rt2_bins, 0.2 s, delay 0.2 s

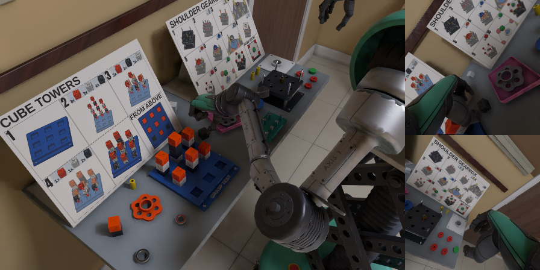R 431 -172 1034, 9 2 -100, 97 22 10, 40, tips 15 19 124, 21 74 125, 4 74 125, -12 75 122, -27 77 109. L 436 320 855, 14 18 -97, -99 2 -14, 25, tips 15 -19 125, 15 -75 126, 7 -44 74, -10 -40 66, -22 -39 59. Camera -134 738 1519, 57 -41 -71, -58 -82 1

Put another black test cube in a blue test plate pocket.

0 128 128 128 128 128 128 148 128 128 128 128 128 128 128 128 128 128 128 128 128 128 128 128 128 116 128 128 132 213 128 128 128 128 129 128 128 128 128 128 128 128 128 128 128
